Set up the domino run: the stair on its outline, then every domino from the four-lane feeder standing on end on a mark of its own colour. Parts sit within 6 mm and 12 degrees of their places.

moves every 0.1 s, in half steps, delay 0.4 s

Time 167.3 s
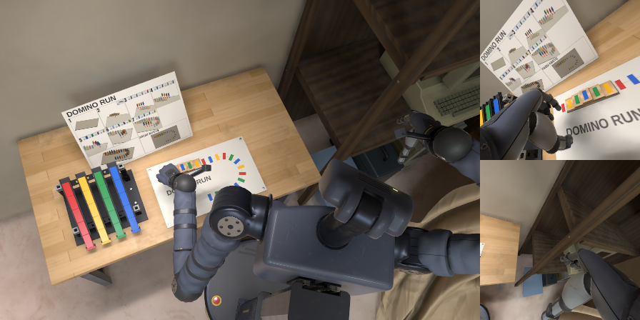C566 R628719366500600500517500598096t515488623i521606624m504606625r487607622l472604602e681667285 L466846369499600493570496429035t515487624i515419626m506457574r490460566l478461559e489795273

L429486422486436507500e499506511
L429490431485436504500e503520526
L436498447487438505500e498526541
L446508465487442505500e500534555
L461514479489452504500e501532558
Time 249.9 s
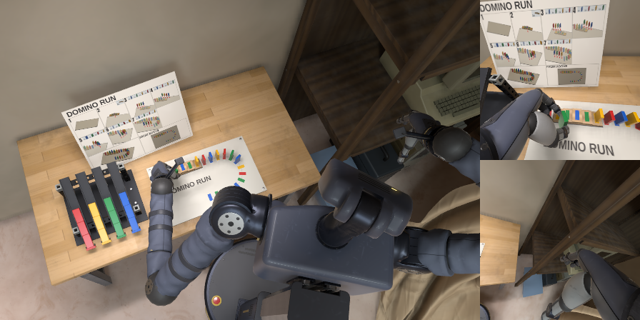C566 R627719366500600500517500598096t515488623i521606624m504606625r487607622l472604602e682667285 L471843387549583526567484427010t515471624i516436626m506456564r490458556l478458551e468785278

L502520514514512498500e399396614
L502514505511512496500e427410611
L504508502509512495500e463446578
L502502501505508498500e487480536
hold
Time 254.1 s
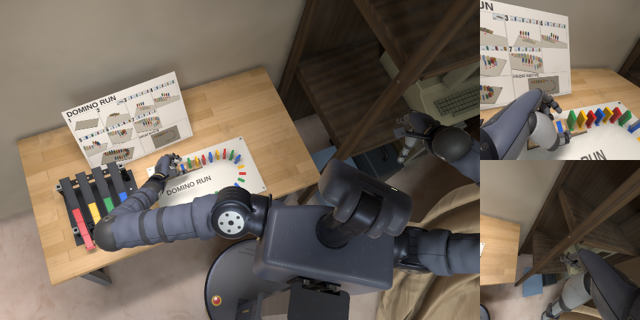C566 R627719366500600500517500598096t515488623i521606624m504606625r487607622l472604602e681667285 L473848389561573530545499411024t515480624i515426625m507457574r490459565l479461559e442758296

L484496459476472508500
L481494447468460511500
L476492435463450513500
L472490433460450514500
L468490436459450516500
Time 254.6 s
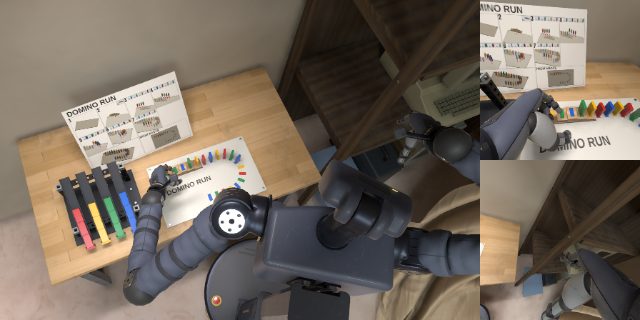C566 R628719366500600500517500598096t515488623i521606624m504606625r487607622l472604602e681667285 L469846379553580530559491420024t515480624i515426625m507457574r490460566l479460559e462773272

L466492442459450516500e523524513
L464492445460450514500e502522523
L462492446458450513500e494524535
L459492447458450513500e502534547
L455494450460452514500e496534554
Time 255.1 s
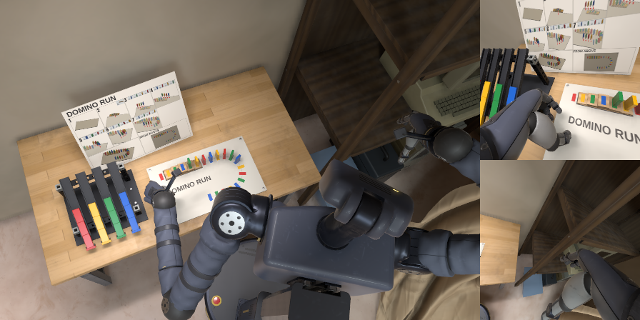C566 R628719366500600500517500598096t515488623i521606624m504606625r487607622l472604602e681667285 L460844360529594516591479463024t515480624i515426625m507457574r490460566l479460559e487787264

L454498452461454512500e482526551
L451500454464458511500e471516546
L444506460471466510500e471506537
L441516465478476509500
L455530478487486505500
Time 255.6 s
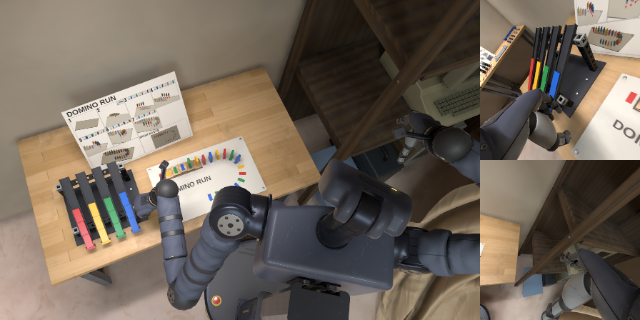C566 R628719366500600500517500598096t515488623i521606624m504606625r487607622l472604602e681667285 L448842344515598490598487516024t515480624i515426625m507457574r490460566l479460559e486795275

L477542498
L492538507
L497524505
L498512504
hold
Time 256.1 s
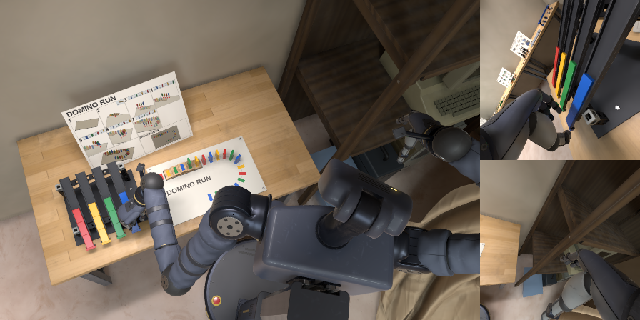C566 R627719366500600500517500598096t515488623i521606624m504606625r487607622l472604602e682667285 L436846334512596474591499541024t515480624i515426625m507457574r490460566l479460559e482796281

hold
hold
hold
hold
L501500498
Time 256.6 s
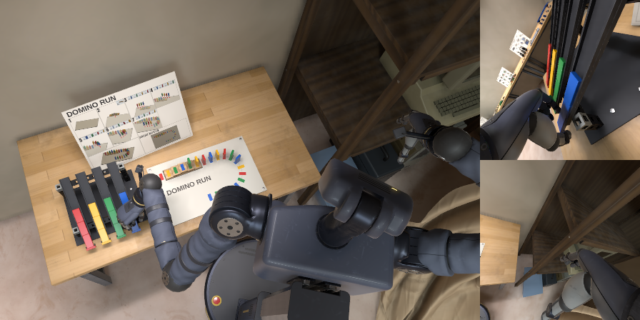C566 R627719366500600500517500598096t515488623i521606624m504606625r487607622l472604602e682667285 L435852335512596474591499541024t515480624i515426625m507457574r490460566l479460559e482797284

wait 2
Lt500499500i500502500
Lt500495500i500505500
Li500505500
Lt500496500i500505500
Lt500496500i500506500
Li500506500
Lt499496500i500506500
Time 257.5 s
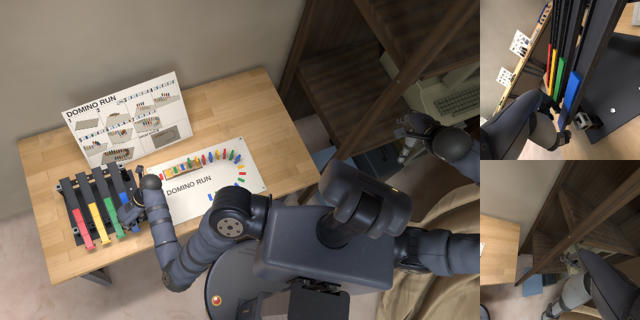C566 R627719366500600500517500598096t515488623i521606624m504606625r487607622l472604602e681667285 L435852335512596474591499540021t515479624i515428625m507457574r490460566l479460559e482797283

Lt499496500i500501500
Lt499500500i501503499
Lt500496499i501507498r500500499
Lt501492498i502512497m500500497r500500497l500500497
Lt502489497i502513496
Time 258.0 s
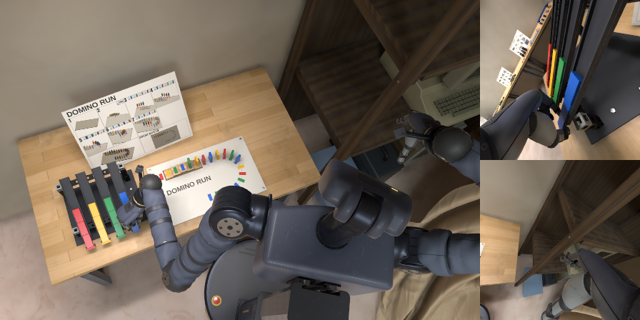C566 R627719366500600500517500598096t515488623i521606624m504606625r487607622l472604602e681667285 L435852335512596474591499540012t515473625i515435626m507457574r490460566l479460559e482797283

Lt501489497m500500497r500500497
L504494497i501513496m500500497r500500497l501499498
L504488495t501489497m500500497l501499498
L512478494505506498500m500500497r500500497l501499498
L522468495511514496500m500500497r500500497l500500498
L540468510519524493500e514482453
L557478534528534489500i502512497m500500497r500499498l500500498
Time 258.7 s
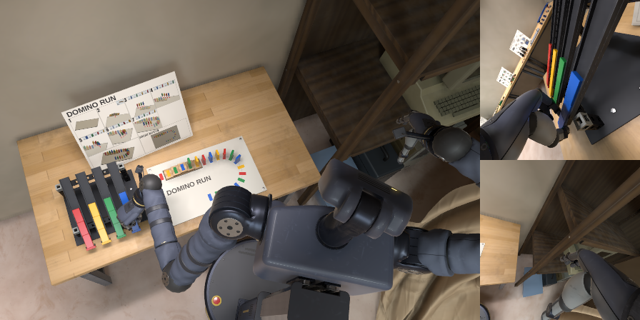C566 R627719366500600500517500598096t515488623i521606624m504606625r487607622l472604602e681667285 L435851335512596474591500540010t515471624i515437625m507456570r490460562l479460556e483797282

L563488554533542487500
L559494566536546484500
L554498572539550483500m500499498r500499499l500499499e510482469
L550500577541550484500e499482475
L545500582543550485500e489484486
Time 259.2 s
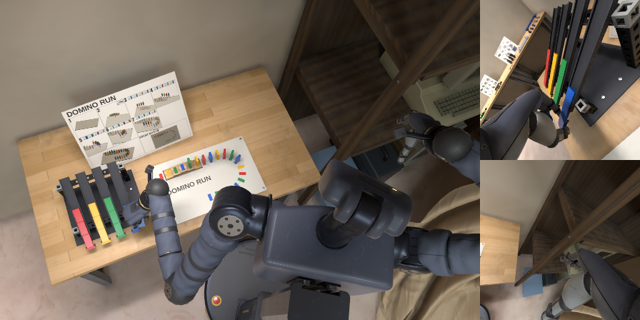C566 R628719366500600500517500598096t515488623i521606624m504606625r487607622l472604602e681667285 L445845340514598487598488519010t515472624i515437626m507456565r490460558l479459553e487793272

L539502585543550485500r499499499l500500499
L534504587541550484500
L528504589541550484500
L526504590542552482500
L523506591542550482500
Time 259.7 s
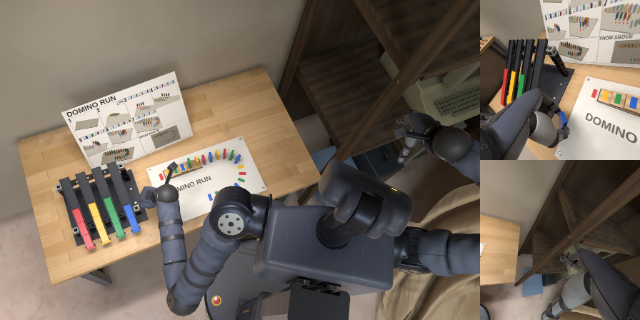C566 R628719366500600500517500598096t515488623i521606624m504606625r487607622l472604602e681667285 L460844361529595513591477467011t515472624i515437626m507455563r490459557l478458552e486789267

L519510576537544487500
L513514555529536490500e431472551
L509516537525530490500e468498544
L508516526521524492500e502522532
L508514515518518495500e524532520
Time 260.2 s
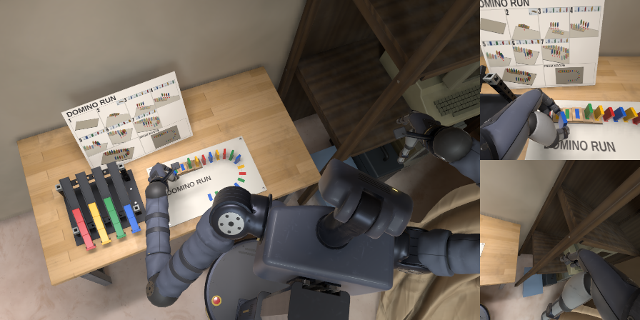C566 R628719366500600500517500598096t515488623i521606624m504606625r487607622l472604602e682667285 L469845383551582526564484425011t515472624i515437626m507455563r490458556l478459551e471785274

L506508505511510496500e520522509
hold
hold
L499502502
L502510505497498505500
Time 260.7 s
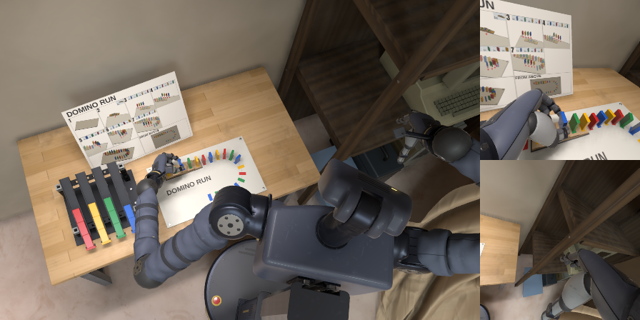C566 R627719366500600500517500598096t515488623i521606624m504606625r487607622l472604602e682667285 L473848393565571528540499408011t515472624i515437626m507455563r490458556l478459551e465786285

L505520509496496509500
L505520507
L504516502498498504500
Lt502488497r500499499
L499504497
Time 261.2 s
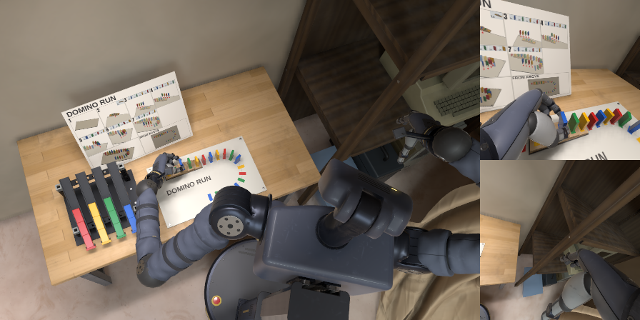C566 R627719366500600500517500598096t515488623i521606624m504606625r487607622l472604602e681667285 L473850394563572528541499409011t515472624i515437626m507455563r490458556l478459551e465786286

hold
hold
Lt501491498i501509497
Lt500497499i500503499
Lt500501500i500499500
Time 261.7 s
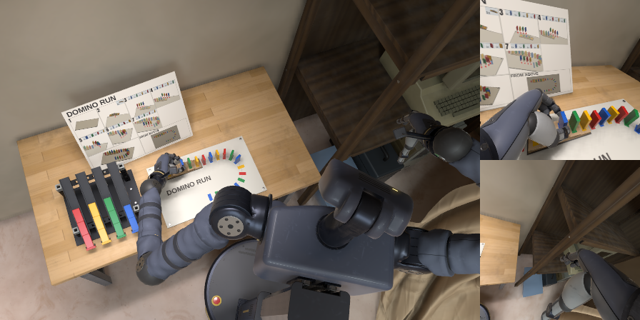C566 R628719366500600500517500598096t515488623i521606624m504606625r487607622l472604602e681667285 L473853395561574528542500409011t516472624i516438626m507455563r490457556l478459551e465787287

Lt500502500i500498500
Lt500503500i500497500
Lt500504500i500496500
Lt499507500i500491500m500501505r500502504l500501504
Lt499504500m500502507r500501503l500501503
Lt499502500m499501508r500502506l501502505
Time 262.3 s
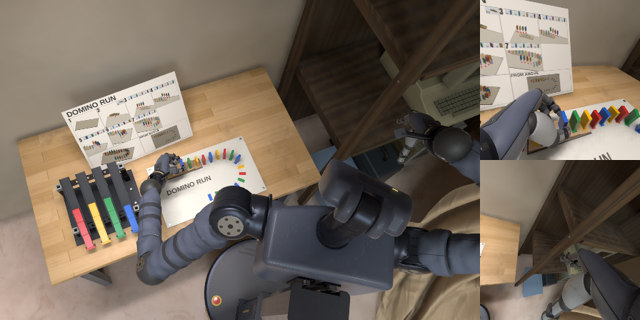C566 R627719366500600500517500598096t515488623i521606624m504606625r487607622l472604602e681667285 L473853395561574528542499409014t517474624i515435626m507455563r490457556l478459551e465787287

Li500499500m499500506l501500503
L500498500l500500503
L495492497m500500502r500500502l500500503
L487484494r500500502l500500502
L477472489r500500502
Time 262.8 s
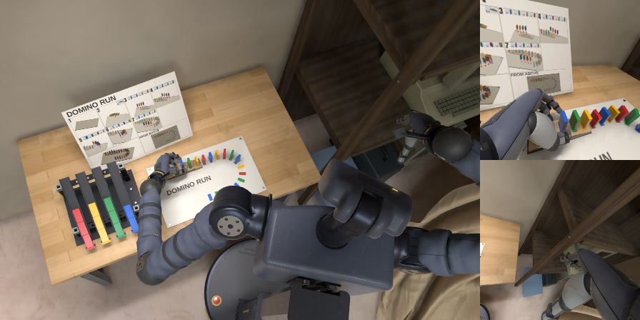C566 R627719366500600500517500598096t515488623i521606624m504606625r487607622l472604602e681667285 L473853395561574528542499409023t516480624i515426626m507457570r490459560l478460554e465787287

L467462480m500499501r500500502l501500501
L461458461493492501500r500500502
L461462443487482505500
L467470435481474507500l500501501e495450440
L474480434476468508500e530482437
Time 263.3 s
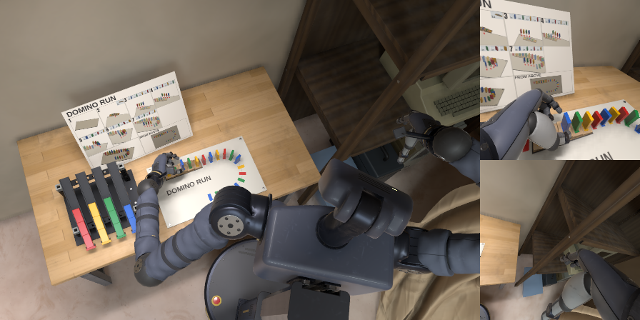C566 R627719366500600500517500598096t515488623i521606624m504606625r487607622l472604602e681667285 L470848393561574528542499409023t516480624i515426626m506457573r490460564l478460558e463783284

L476484431471462510500e558508439
L471486426465454512500
L467490425462450515500
L466492424462450515500
L465494425460450514500
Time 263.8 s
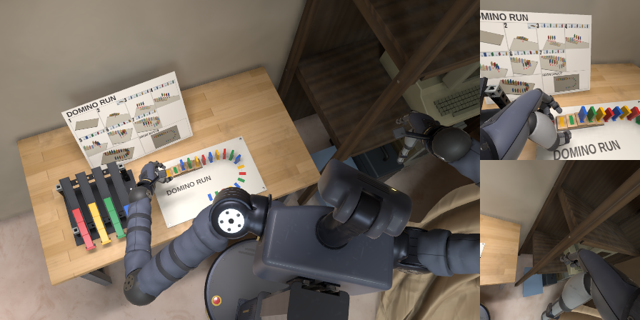C566 R627719366500600500517500598096t515488623i521606624m504606625r487607622l472604602e681667285 L460841377550582527561488421024t515480624i515426626m506456574r490460566l478461560e465774268

L464494427460450514500
L460492430460450514500
L457494433461450512500e490512517
L453496435461450512500
L450498438460452514500
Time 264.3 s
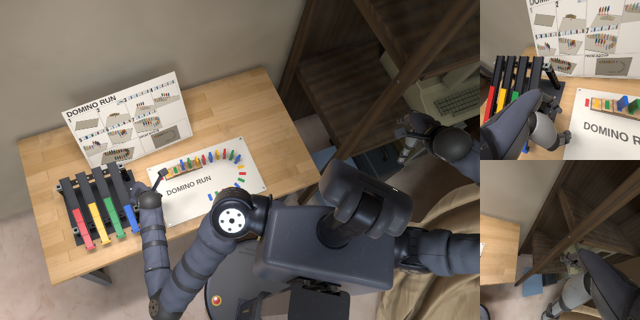C566 R628719366500600500517500598096t515488623i521606624m504606625r487607622l472604602e681667285 L450838356528595514591478464024t515480624i515426626m506456574r490460566l478461560e479780261

L445504443463454513500
L441510447464456511500
L442528459470464508500e467506542
L449548473478474505500e463500540
L463556489487486505500e476506535
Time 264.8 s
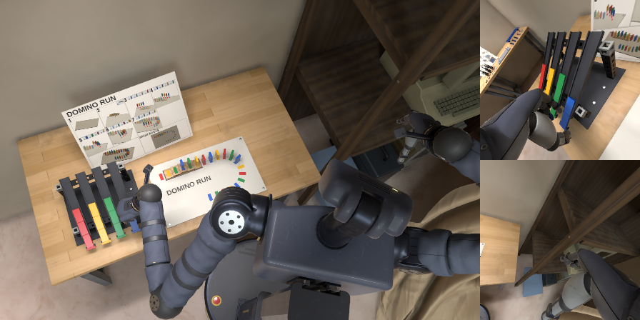C566 R627719366500600500517500598096t515488623i521606624m504606625r487607622l472604602e682667285 L436836337514599490598488515024t515480624i515426626m506456574r490460566l478461560e475783268

L480554504e493514528
L494542508
L499524506500500500500
L501512503
hold
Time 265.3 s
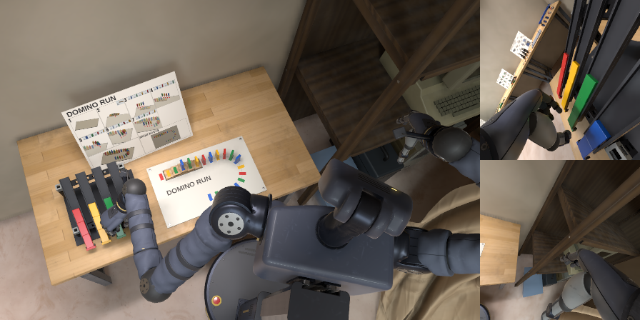C566 R627719366500600500517500598096t515488623i521606624m504606625r487607622l472604602e682667285 L423847328512596473591500541024t515480624i515426626m506456574r490460566l478461560e469785278

hold
hold
Lt500499500i500502500
Lt500495500i500506500
hold
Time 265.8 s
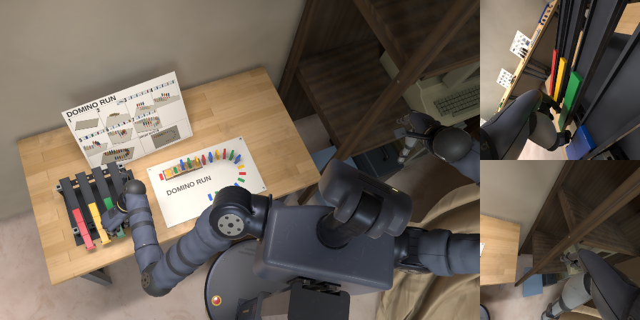C566 R628719366500600500517500598096t515488623i521606624m504606625r487607622l472604602e682667285 L422852330512596473591500541024t515480624i515426626m506456574r490460566l478461560e469786279

Lt499496500i499506500
Lt500496500i500506500
Lt500496500i500506500
Lt500496500i501507500
Lt500499500i500502499
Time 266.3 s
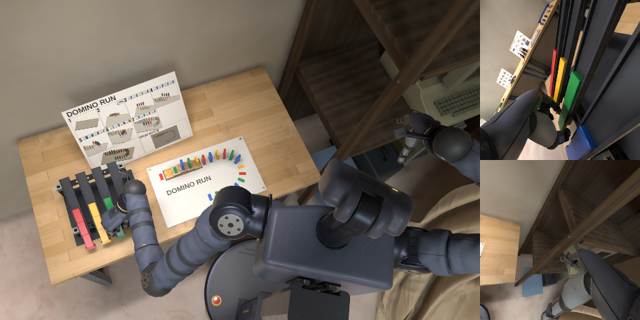C566 R627719366500600500517500598096t515488623i521606624m504606625r487607622l472604602e681667285 L422852330512596473591500541016t515475624i515432626m506456574r490460566l478461560e469786279

Lt500497499i501506498l500500499
Lt500492498i501510497m500500497r500500497l501500498
Lt501489497i502513496l501500497
L503496499m500500497r500500497
L504488495t501489497i502513496m500500497r500500497l501499497
L507476490505506498500m500500497r500500497
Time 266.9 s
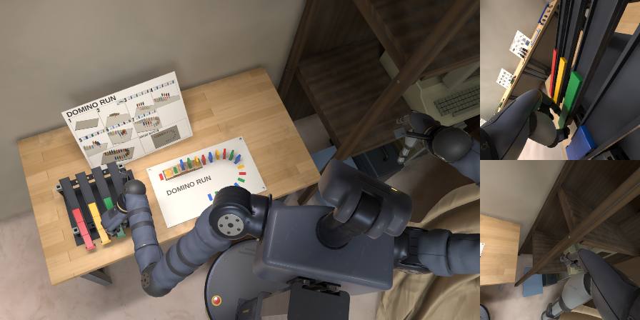C566 R627719366500600500517500598096t515488623i521606624m504606625r487607622l472604602e681667285 L422852329512596473591500541011t515472624i516437626m506456574r490460565l479461559e469786279

L514462485512514494500m500500497r500500497l501500498
L532456493520524492500m500500497r500500497l500500498
L552456512527534491500e528466432
L567468541535542488500m500500497r500499497l500500498e529472443
L575484571538548485500e542502467
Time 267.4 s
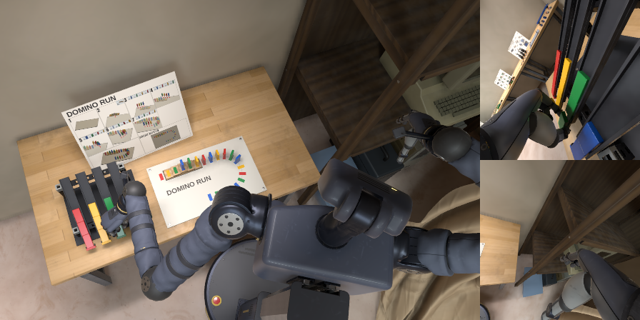C566 R627719366500600500517500598096t515488623i521606624m504606625r487607622l472604602e681667285 L424847328513596477593497536010t515472624i516437626m506456569r490460561l479460555e471784273

L571496592539550483500m500500497l500499498e543522489
L563504601541550484500e521516501
L553508607541550484500m500499498r500499499e497508510
L545508610541550484500e479506521
L539508612541550484500r499498499l500499499e465504532
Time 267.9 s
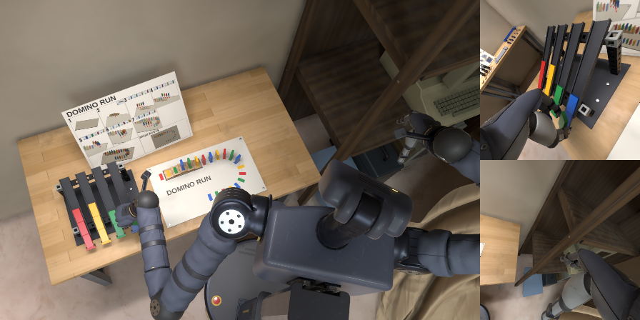C566 R628719366500600500517500598096t515488623i521606624m504606625r487607622l472604602e681667285 L441840342520598501598480493011t515472624i516437626m506456565r490459557l479460552e480781262

L537512613541550484500e452500544
L536518606541550484500e441492549
L534522592541548484500
L529526569536542486500e445486551
L523530544530536488500e478510545
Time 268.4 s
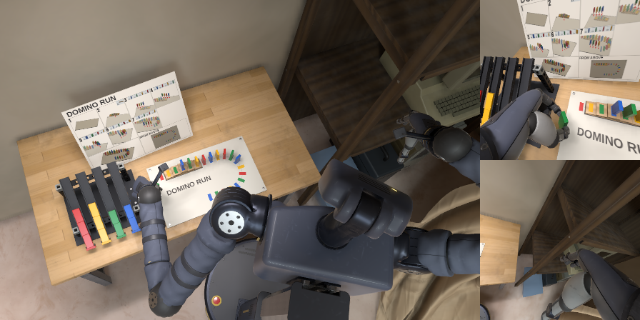C566 R627719366500600500517500598096t515488623i521606624m504606625r487607622l472604602e681667285 L455842372540589522579479442011t515472624i516437626m506455563r490457556l478459551e473782269

L519530529527532491500e510534538
L516524519523526493500e527544531
L513516511519518493500e529538523
L506508505511510496500
hold
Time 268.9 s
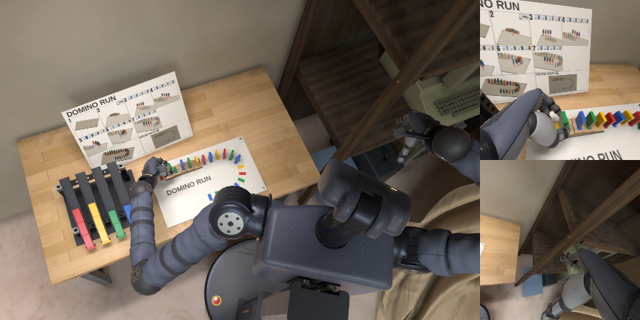C566 R627719366500600500517500598096t515488623i521606624m504606625r487607622l472604602e682667285 L464848389560575528548494413011t515472624i516437626m506455563r490457556l478458551e464783282

hold
hold
hold
L504512502497498501500
L506524505
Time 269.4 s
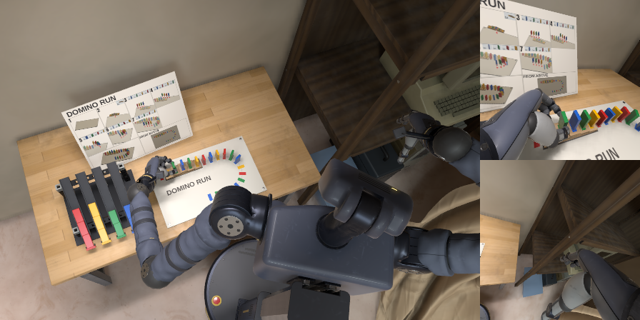C566 R627719366500600500517500598096t515488623i521606624m504606625r487607622l472604602e681667285 L466850390565570529540500408011t515472624i516437626m506455563r490457556l478458551e468789285

L505522504
L504516502
hold
hold
hold
hold
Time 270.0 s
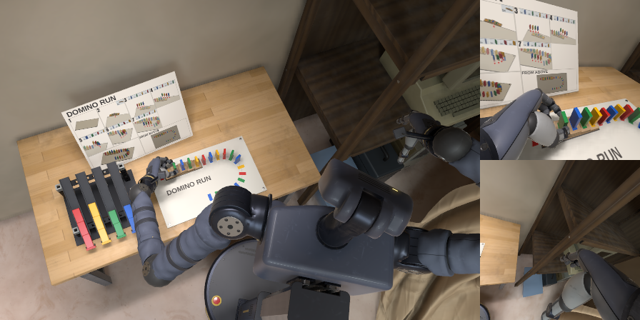C566 R627719366500600500517500598096t515488623i521606624m504606625r487607622l472604602e681667285 L466854391564571528541499409011t515472624i516437626m506455563r490457556l478458551e470790287

Lt501491498i501509498
Lt500497499i500503499
Lt500501500i500499500
Lt500502500i500498500
L500502500t500503500i500497500
Lt500504500i500496500
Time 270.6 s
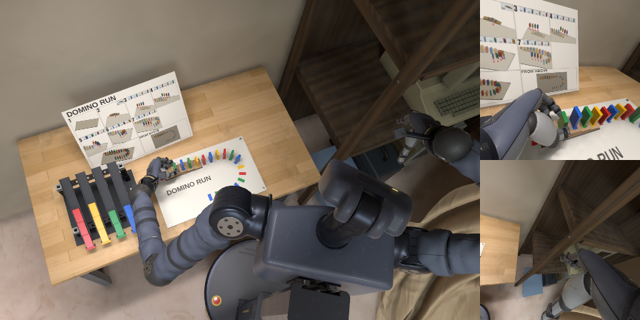C566 R628719366500600500517500598096t515488623i521606624m504606625r487607622l472604602e681667285 L467854391564571529541499409012t516473624i516437626m506455563r490457556l478458551e470791287

Lt500507500i500492500m500502503r500502504l500501503
Lt499504500m500502507r500501504
Li499495500m500501508r500502507l501502506
Lm500500506l501501503
L498500499m500500505r500500504
L493494497m500500502r500500502l500500502
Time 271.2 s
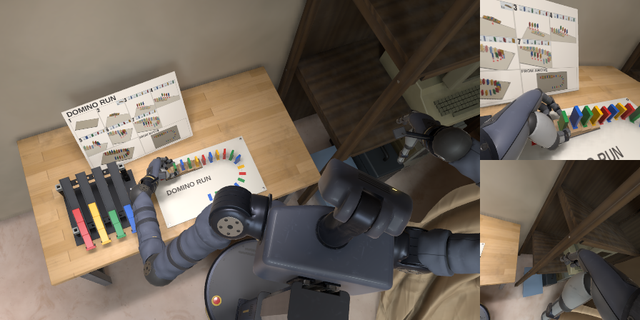C566 R627719366500600500517500598096t515488623i521606624m504606625r487607622l472604602e681667285 L467855391564571528541499409021t516479624i516430626m506456564r490459558l478459552e470791287

L486486493m500500502r500500502
L476474486
L467464476497498501500r500500501l501500502
L464460454492490503500
L467462431487482505500
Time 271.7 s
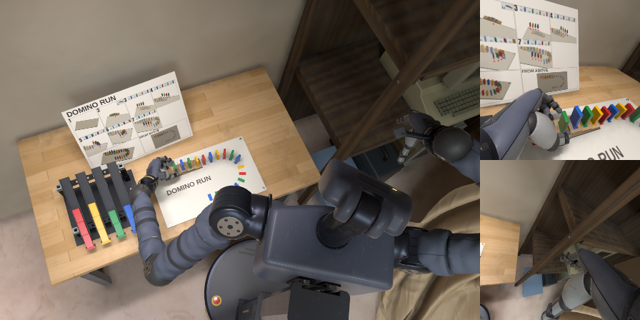C566 R627719366500600500517500598096t515488623i521606624m504606625r487607622l472604602e681667285 L466854391564571528541499409023t515480624i515426626m506457573r490460564l478461557e469790286

L474470415479472508500e490428420
L482476412471466510500e517446419
L484480417468460511500e552480429
L480484422467458513500e583516442
L475488422464456514500e597538460
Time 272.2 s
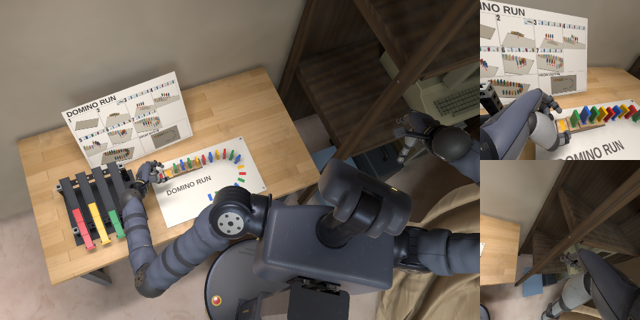C566 R627719366500600500517500598096t515488623i521606624m504606625r487607622l472604602e681667285 L457845378559575529550493414023t515480624i515426626m506457574r490460566l479461559e465776271

L471490417462452515500e583536475
L462490417460450514500
L457490419460450514500
L450490425460450514500
L444492431460450514500
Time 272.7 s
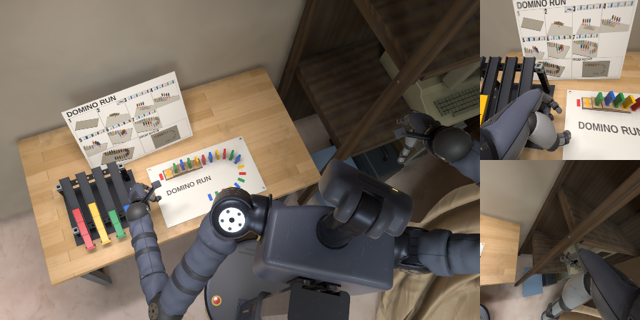C566 R628719366500600500517500598096t515488623i521606624m504606625r487607622l472604602e681667285 L450840355539590522580479444023t515480624i515426626m506457574r490460566l479461559e484779257

L436494438458450513500e479528539
L431496445458450513500
L424500455461452512500
L419508461464458511500
L423528476469466509500
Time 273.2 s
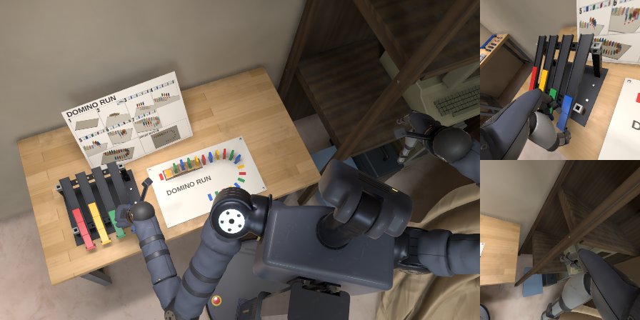C566 R628719366500600500517500598096t515488623i521606624m504606625r487607622l472604602e681667285 L436838334519598502598481495023t515480624i515426626m506457574r490460566l479461559e486783260

L432546490477474507500
L455554501485484504500
L480556510
L495544511
L499526506
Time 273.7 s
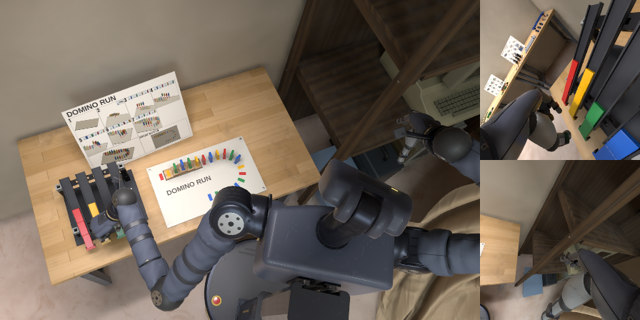C566 R627719366500600500517500598096t515488623i521606624m504606625r487607622l472604602e682667285 L414841323512597477593497536023t515480624i515426626m506457574r490460566l479461559e474788275

L500512504
hold
L500502500
hold
Lt500499500i500503500
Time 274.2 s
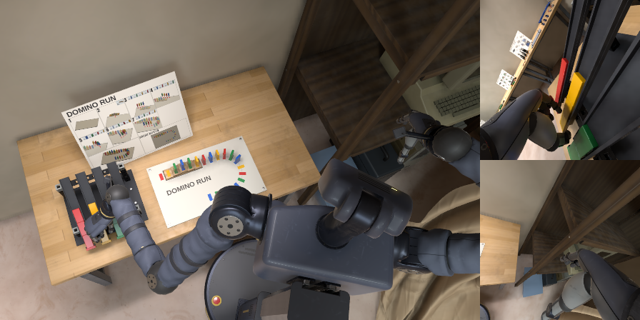C566 R628719366500600500517500598096t515488623i521606624m504606625r487607622l472604602e682667285 L410851324512596473591500541023t515480624i515426626m506457574r490460566l479461559e473790282

Lt500496500i500506500
Li500506499
Lt500496500i500507499
Lt500497500i500506500
Lt500497500i500504500
Lt500496500i500502500
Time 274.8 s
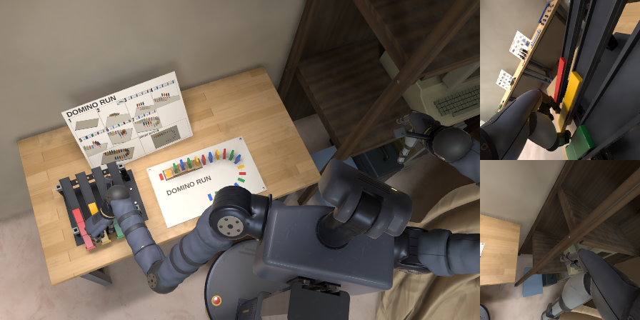C566 R627719366500600500517500598096t515488623i521606624m504606625r487607622l472604602e681667285 L410852324512596473591500541021t515479624i515429626m506457574r490460566l479461559e473791282

Lt500496500i500499500
Lt500496500
Lt500499499i500504499
Lt500496499i501509498m500500499r500500499l500500499
Lt501492498i502513497m500500497r500500497l500500497
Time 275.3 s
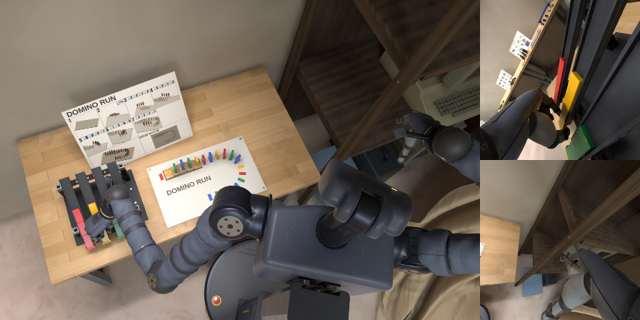C566 R627719366500600500517500598096t515488623i521606624m504606625r487607622l472604602e681667285 L410852324512596473591500541012t515473624i515435625m506457574r490460566l479461559e473790282

Lt501490498i502512497
L503496499t501489498m500500497r500500497l501499497
L504488495m500500497r500500497l501499498e496492489
L510476494505506498500m500500497l501499498
L519464493513514495500m500500497r500500497l500500498
L534454503521524492500
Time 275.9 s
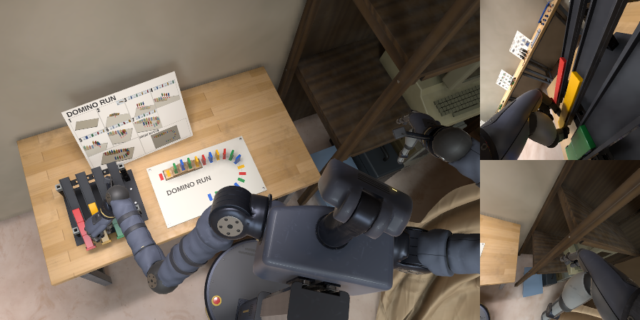C566 R627719366500600500517500598096t515488623i521606624m504606625r487607622l472604602e681667285 L410851324512596473591500541010t515471624i515436625m507457571r490460563l479460556e473790281

L549448519527534491500m500500497r500499497l500500498
L561450540530540488500
L570458558533542487500t501490497m500500497r500499498l500499498e528484460
L570470571533542487500e522488473
L567480578533542487500e516496485
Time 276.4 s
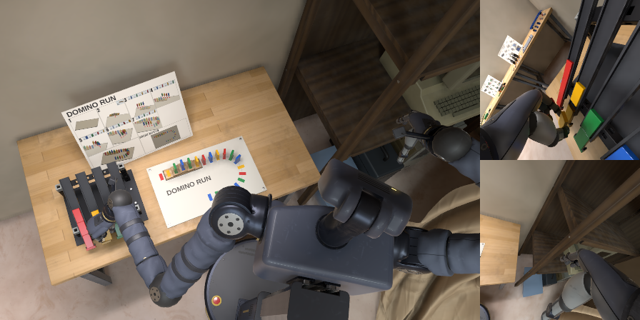C566 R627719366500600500517500598096t515488623i521606624m504606625r487607622l472604602e681667285 L417841325513598485597491523010t515471624i515436625m507457567r490460559l479460553e478786269

L562490583534542485500m500499499r500499499l500499499
L559500586534542485500
L554510590534540485500
L550520595536540486500
L545530595535542488500
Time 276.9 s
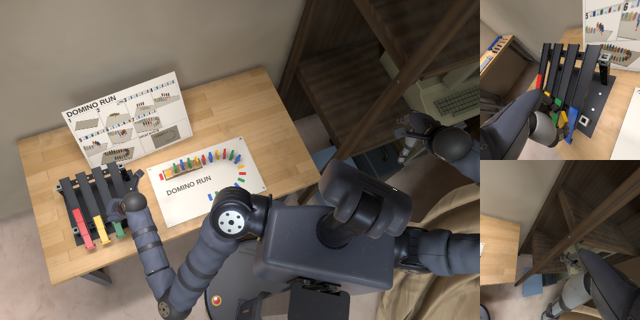C566 R628719366500600500517500598096t515488623i521606624m504606625r487607622l472604602e681667285 L436834345524597507595478479010t515471624i515436625m507456563r490459557l478459551e483784263

L542538593535542488500
L536546588534542485500
L530550581534542485500
L526548566533540487500
L521546548532538489500
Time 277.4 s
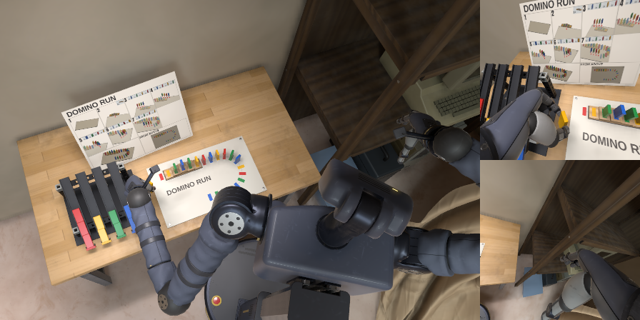C566 R628719366500600500517500598096t515488623i521606624m504606625r487607622l472604602e682667285 L450839370542588524576481438010t515471624i515436625m507456563r490458556l478458551e480788270

L516536532528532491500
L512526517523526493500
L507514508513516495500
hold
hold
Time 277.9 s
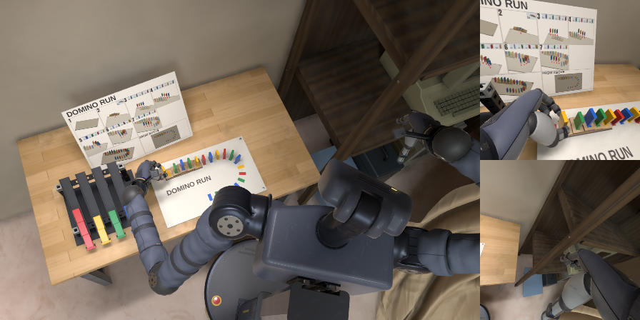C566 R627719366500600500517500598096t515488623i521606624m504606625r487607622l472604602e682667285 L458850386561574528547495412010t515471624i515436625m507456563r490458556l478458551e474792283

L501500498
hold
L502504501
L505510503
L505514503
